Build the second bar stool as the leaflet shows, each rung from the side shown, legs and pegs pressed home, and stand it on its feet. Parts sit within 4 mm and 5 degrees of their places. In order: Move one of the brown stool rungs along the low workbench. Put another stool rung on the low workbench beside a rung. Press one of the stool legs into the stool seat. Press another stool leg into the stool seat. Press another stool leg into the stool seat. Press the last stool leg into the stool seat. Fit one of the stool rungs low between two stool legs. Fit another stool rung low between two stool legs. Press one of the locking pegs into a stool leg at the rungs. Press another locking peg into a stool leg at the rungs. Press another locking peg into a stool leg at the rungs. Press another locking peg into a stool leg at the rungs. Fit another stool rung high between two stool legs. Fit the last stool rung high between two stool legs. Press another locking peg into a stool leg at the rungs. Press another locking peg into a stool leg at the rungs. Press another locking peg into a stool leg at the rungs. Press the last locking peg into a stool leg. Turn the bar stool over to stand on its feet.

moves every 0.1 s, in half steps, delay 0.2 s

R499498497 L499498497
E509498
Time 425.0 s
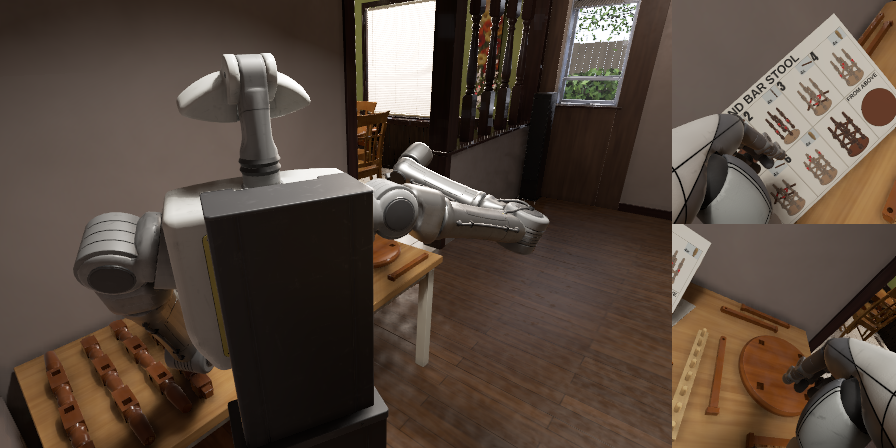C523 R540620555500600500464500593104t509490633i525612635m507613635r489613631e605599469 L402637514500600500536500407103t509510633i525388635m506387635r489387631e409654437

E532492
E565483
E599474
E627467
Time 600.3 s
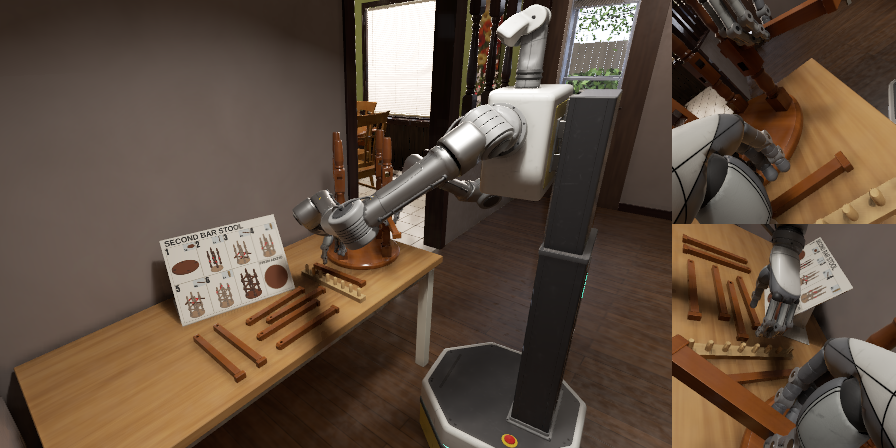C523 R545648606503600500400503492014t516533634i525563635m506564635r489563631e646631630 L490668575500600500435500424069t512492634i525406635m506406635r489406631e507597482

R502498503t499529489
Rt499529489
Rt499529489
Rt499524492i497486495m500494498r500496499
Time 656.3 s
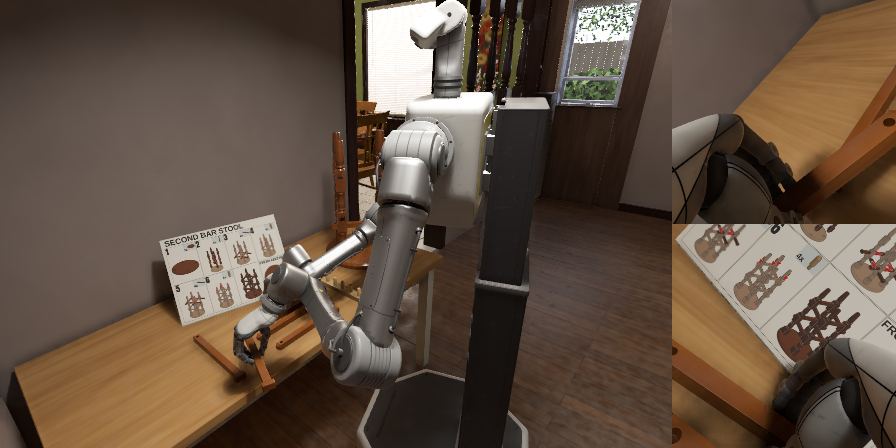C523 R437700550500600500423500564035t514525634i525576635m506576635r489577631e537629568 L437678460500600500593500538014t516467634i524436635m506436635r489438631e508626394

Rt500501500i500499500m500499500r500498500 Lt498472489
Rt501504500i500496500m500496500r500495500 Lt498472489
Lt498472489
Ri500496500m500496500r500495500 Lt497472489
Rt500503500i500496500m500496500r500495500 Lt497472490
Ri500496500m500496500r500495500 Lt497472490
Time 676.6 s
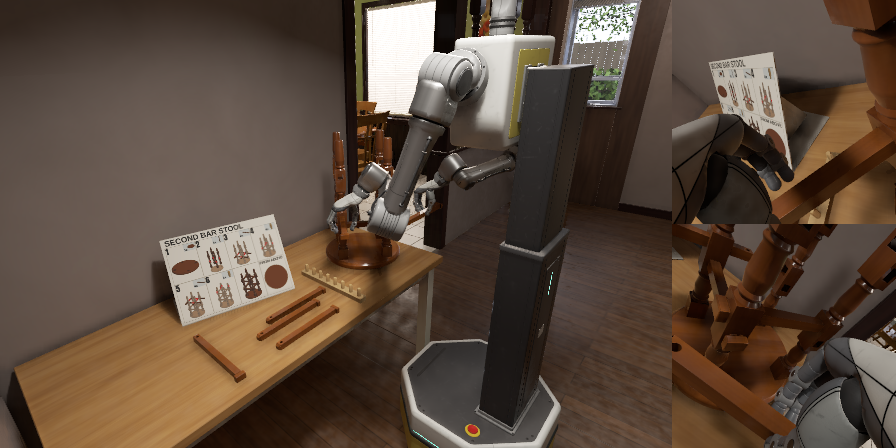C523 R583649631500600500425500566014t516534634i525564635m506564635r489563631e687588638 L500647584498600504600501505043t514479634i525420635m507419635r489419632e532604498

Rt497528489 L525506428501498499500e523494431
Rt497528489 L538506461501498499500e525500462
Rt497528489 L540506487
Rt497528489 L533504499
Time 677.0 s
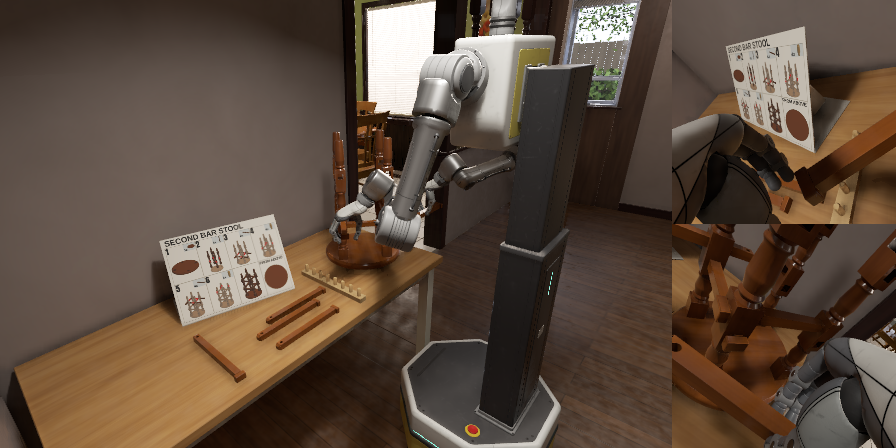C523 R583649630500600500425500566014t516534634i525564635m506564635r489563631e687588638 L505648572499600505600501506043t514479634i525420635m507419635r489419632e536603482

Rt497528489r499494498 L518502502
Rt497528489
Rt497528489
Rt497528489 L501498499
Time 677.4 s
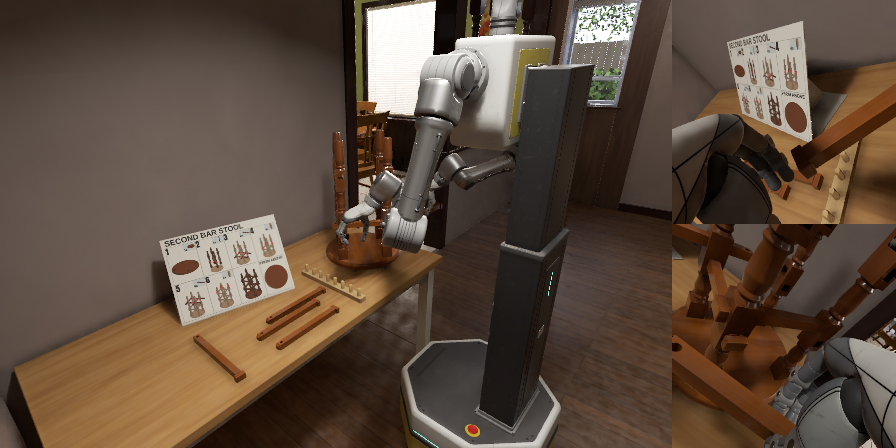C523 R583649631500600500425500566014t516533634i525564635m506564635r488563631e687588638 L509649572499600505600501506043t514479634i525420635m507419635r489419632e539603482

Rt496528489 L501498499
Rt496528489
Rt496528489 L501498499
Rt496528489
Rt496528489
Rt496528489
Rt496528489
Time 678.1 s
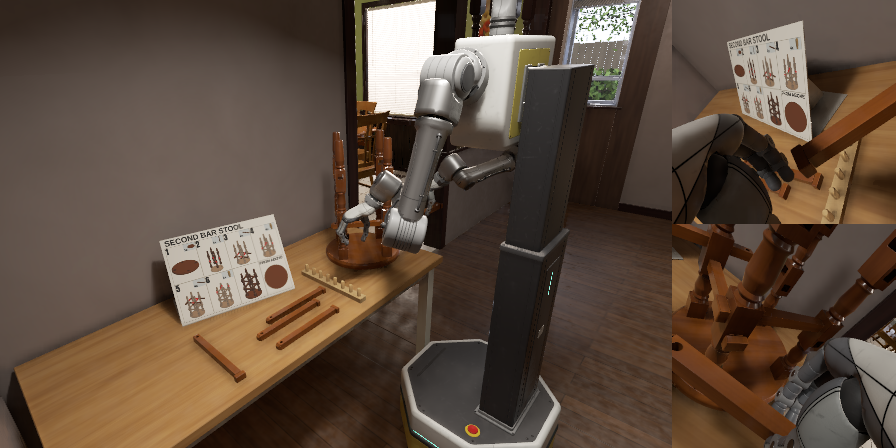C523 R583649631500600500425500566014t516533634i525564635m506564635r488563631e687588638 L509649572499600505600501506043t514479634i525420635m507419635r489419632e539604482

Rt496528489
Rt496528489 L499500501
Rt496528489 L496502504
Rt496528489 L494504506
Rt496528489 L496504507501500499500
Rt496528489 L498500507503500500500
Rt495528489 L500498508504500501500
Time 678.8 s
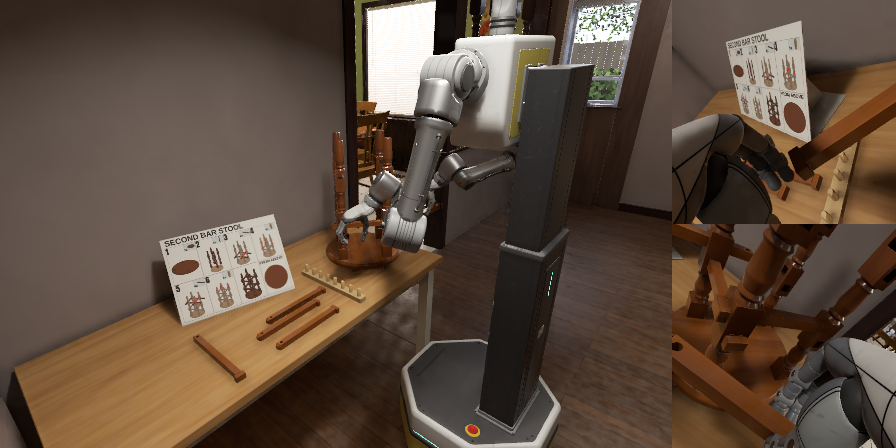C523 R583649631500600500425500566014t516533634i525564635m506564635r488563631e687588638 L508649573499600505600500506043t514479634i525420635m507419635r489419632e538604484

Rt495528489 L501498510506500500500
Rt495528489 L501498510506500500500
Rt495528489 L500498508508500500500i500499500
Rt495528489 L500498508508502500500
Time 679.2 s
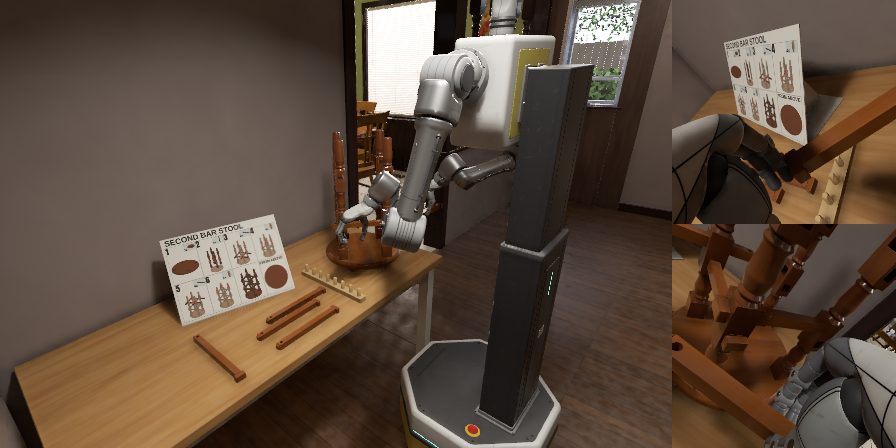C523 R583649631500600500425500566014t516533634i525564635m506564635r488563631e687588638 L508649575500600508600500506043t514479634i525420635m507419635r489419632e539604484

Rt495528489 L501498507508502500500
Rt495528489 L503496509508500500500
Rt495528489 L501498510510500502500
Rt495528489 L501498510510500502500i501500501
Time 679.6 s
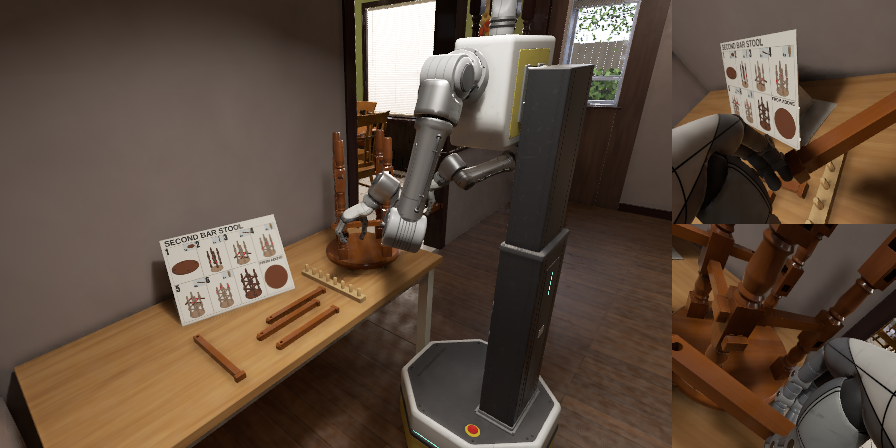C523 R583649631500600500425500566014t516533634i525564635m506564635r488563631e687588638 L508649578499599513600500505044t514479634i524419635m507419635r489419632e539604484

Rt495528489 L500498508508500500500
Rt495528489 L500498508508500500500i501501500
Rt495528489 L500498508508500500500e496498499
Rt495528489 L503498509508500500500e496498499
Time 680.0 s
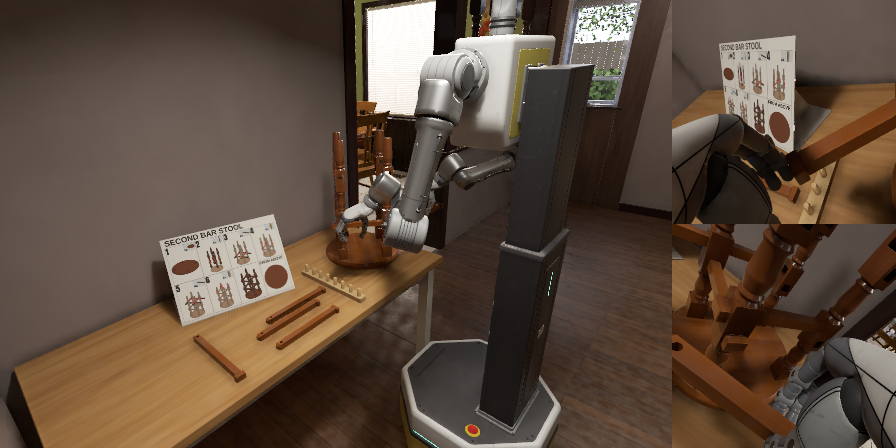C523 R583649631500600500425500566014t516533634i525564635m506564635r488563631e687588638 L508649580499598520600500506044t514479634i525419636m507419635r489419632e540604483

Rt494528489 L501498507507500502500
Rt494528489 L501500507507500502500
Rt494528489 L500500508510500502500
Rt494528489 L501500510510500502500
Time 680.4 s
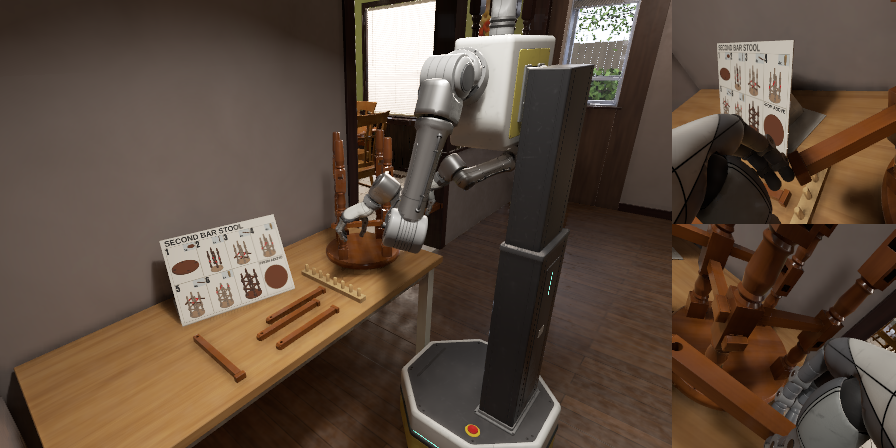C523 R583649631500600500425500566014t516533634i525564635m506564635r488563631e687588638 L508649582498597525600500506043t514479634i525420635m507419635r489419632e539604483

Rt494528489 L501498510508500500500
Rt494528489 L503498509508500500500
Rt494528489 L501498507508500500500
Rt494528489 L501498507508500500500
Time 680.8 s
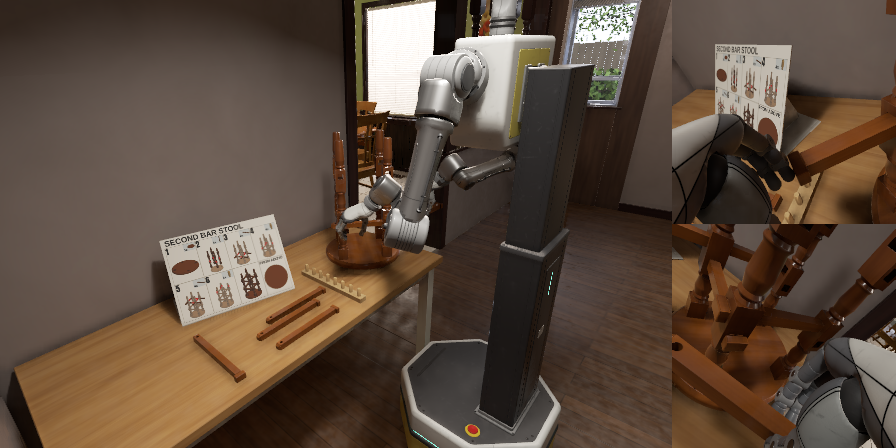C523 R583649631500600500425500566014t516533634i525564635m506564635r488563631e687588638 L508649585498595531600500506043t514479634i525420635m507419635r489419632e540604482

Rt494528489 L501498507508500500500
Rt494527489i498486495r501494497 L501500507508500500500
Rt494527489 L501500510508500500500
Rt494528489 L501498510510500502500
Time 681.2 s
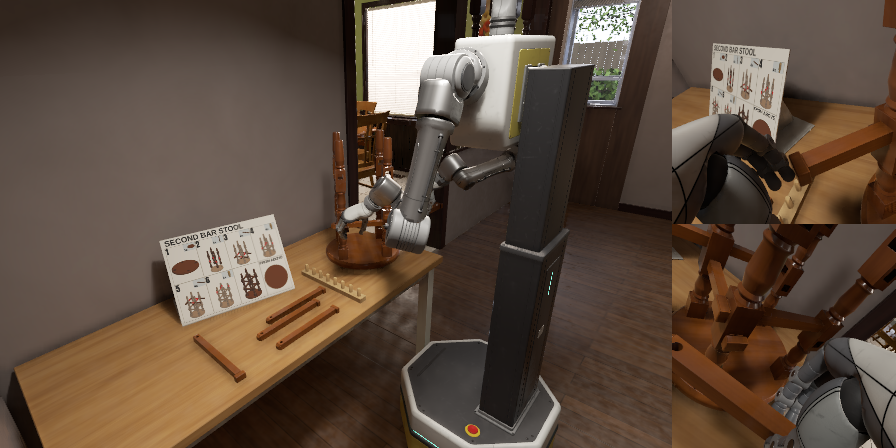C523 R583649631500600500425500566014t516533634i525564635m506564635r488563631e687588638 L508649587498593536600500506043t514479634i525420635m507419635r489419632e541604482

Rt494527489i499485494r500495498 L501498510510500502500
Rt493527489r500496498 L500496503
Rt493527489 L499490499
Rt493528489i497487495 L499486496
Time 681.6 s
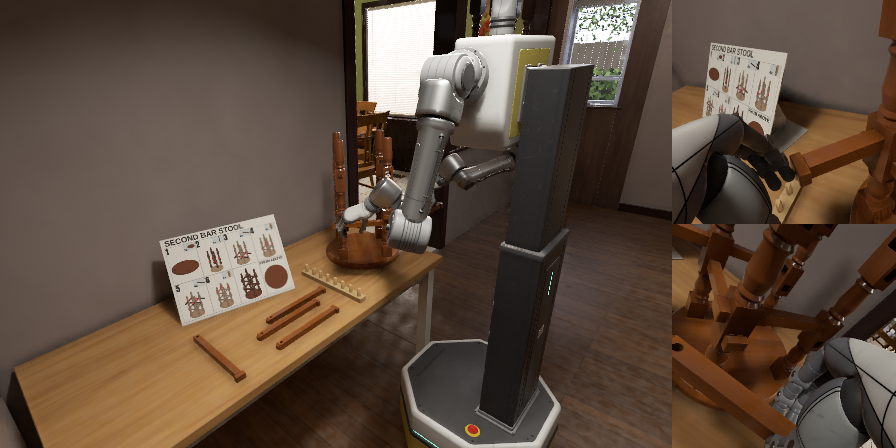C523 R583649631500600500425500566014t516533634i525564635m506564635r489563631e687588638 L508649589497591542600500506043t514479634i525420635m507419635r489419632e542604482

Rt493528489i497487495 L500486497
Rt493528489 L501486499e492498500
Rt493528489 L501488499
Rt493528489 L499490499
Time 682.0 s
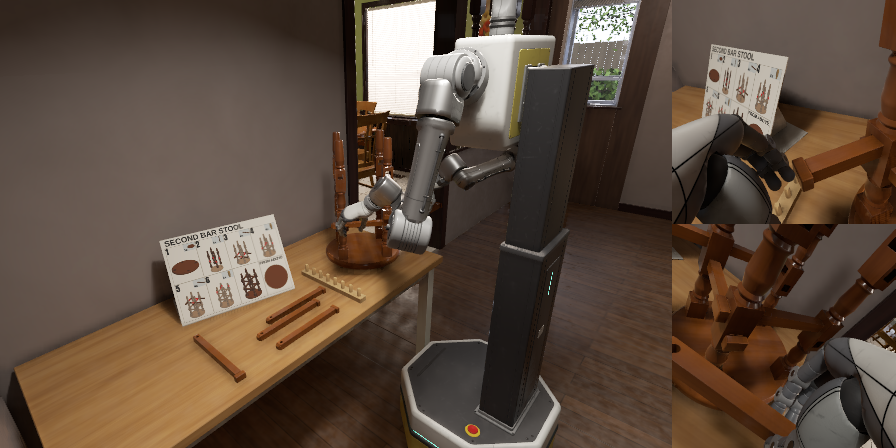C523 R583649631500600500425500566014t516533634i525564635m506564635r489563630e687588638 L508646589497591542600500506043t514479634i525420635m507419635r489419632e541604481

Rt493528489
Rt493528489 L501498499
Rt493528489
Rt493528489
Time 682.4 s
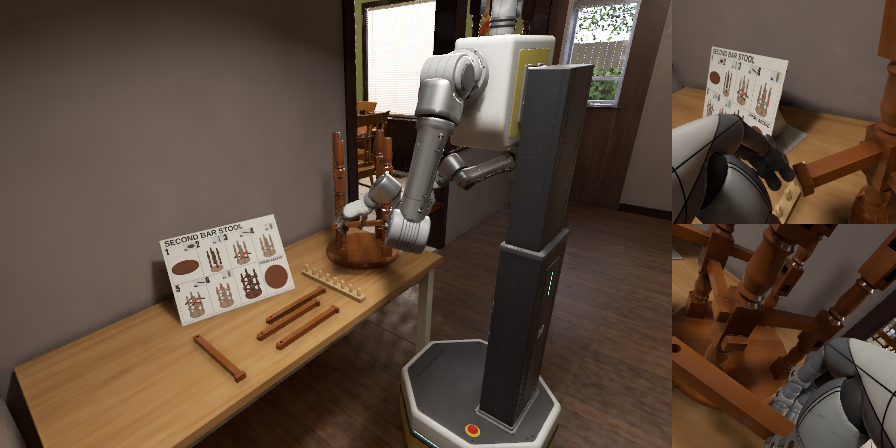C523 R583649631500600500425500566014t516533634i525564635m506564635r489563630e687588638 L508645589497591542600500506043t514479634i525420635m507419635r489419632e540604481

Rt493528489 L500498500
Rt493528489 L501498504
Rt493527489 L501500507
Rt493527489 L501500510i499499500
Rt493527489 L500498511
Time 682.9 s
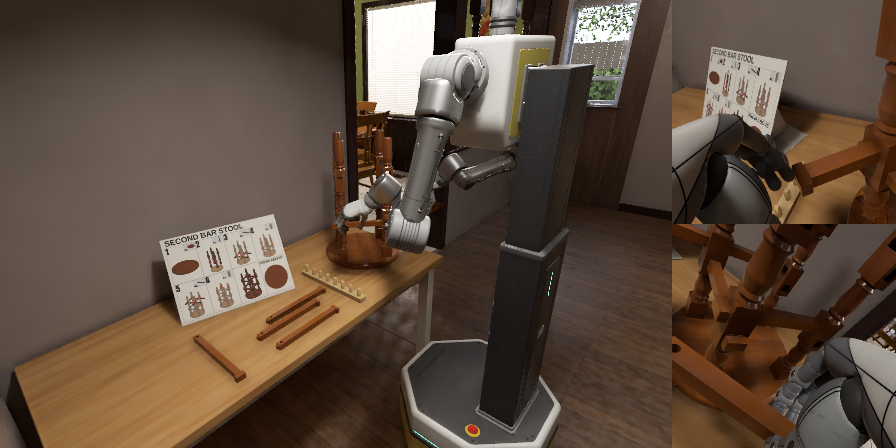C523 R583649631500600500425500566014t516533634i525564635m506564635r489563630e687588638 L508645590497591542600500506043t514479634i525420635m507419635r489419632e541604482

Rt493527490i498486495r500496499 L500498511
Rt493527490 L500498511
Rt493527490 L500498511
Rt493527490r500495498 L498498510
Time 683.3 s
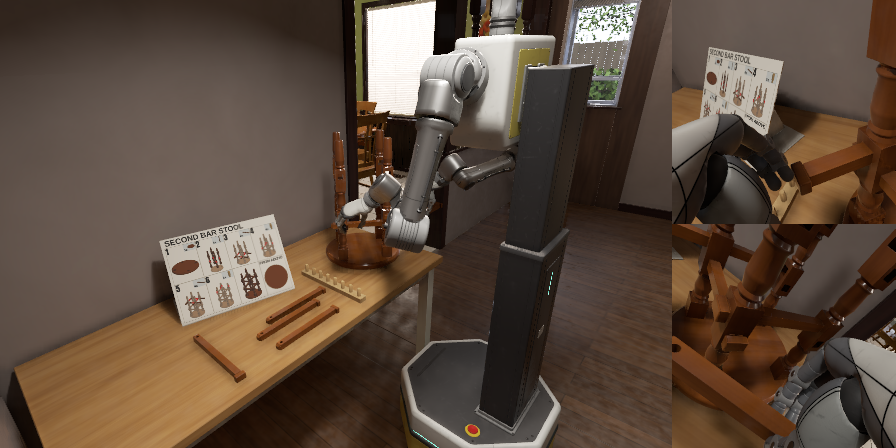C523 R583649631500600500425500566014t516533633i525564635m506564635r489563631e687588638 L508645593497591542600500506044t514479634i524419635m507419635r489419632e540605485

Rt493527490 L498498510
Rt493527490 L498498510
Rt493527489 L500498511
Rt493527489 L501498510i501500500
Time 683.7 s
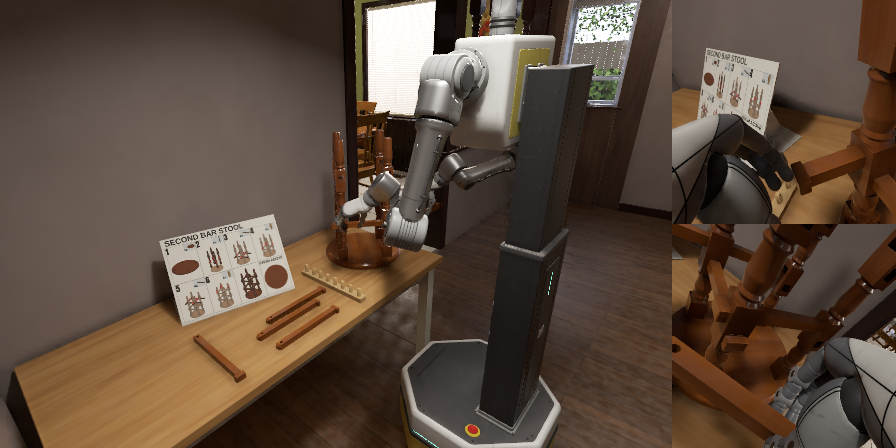C523 R583649631500600500425500566014t516533634i525564635m506564635r489563631e687588638 L508645596497591542600500506044t514479634i524419635m507419635r489419632e540605488

Rt493527489 L501498510
Rt493527490 L500498511
Rt493527490 L500498511
Rt493527490 L500500511
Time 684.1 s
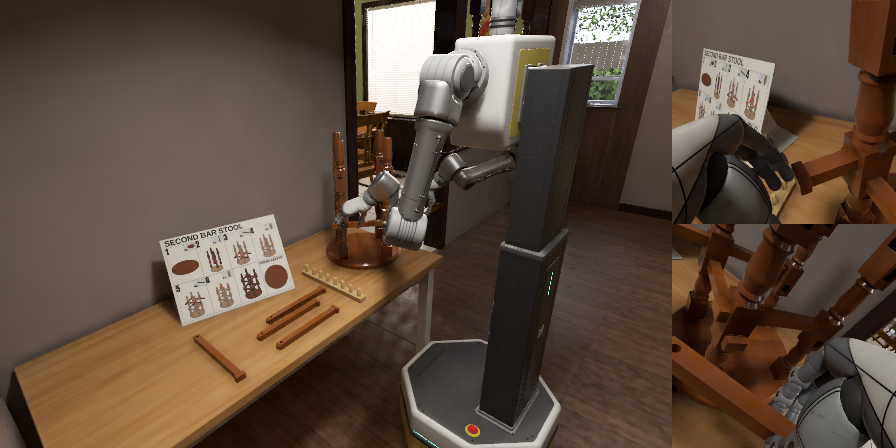C523 R583649631500600500425500566014t516533633i525564635m506564635r489563631e687588638 L508645598497591542600500506044t514479634i525419635m507419635r489419632e540606490

Rt493527490 L500500508
Rt493527490 L500498508e491500511
Rt493527490 L500498511
Rt493527490 L500500511
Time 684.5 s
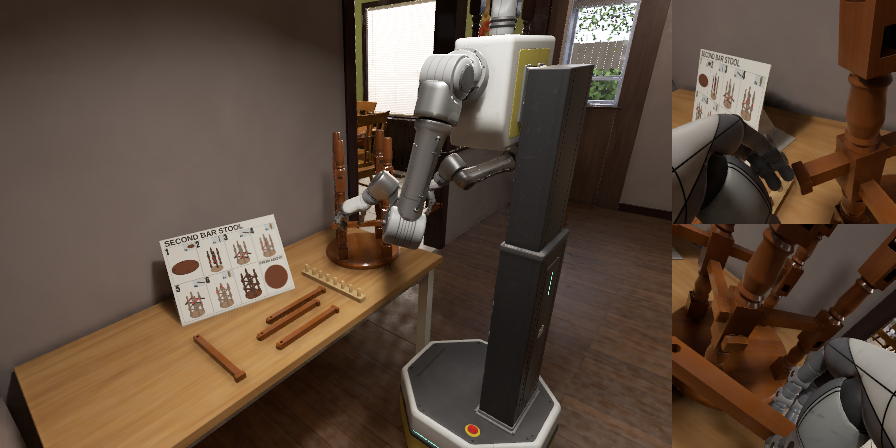C523 R583649631500600500425500566014t516533633i525564635m506564635r489563631e687588638 L507645600497591542600500506044t514479634i525419635m507419635r489419632e540606492

Rt493527490 L500498511
Rt493527490i498486494 L500498508
Rt493527490 L500498508
Rt493527490 L500498508
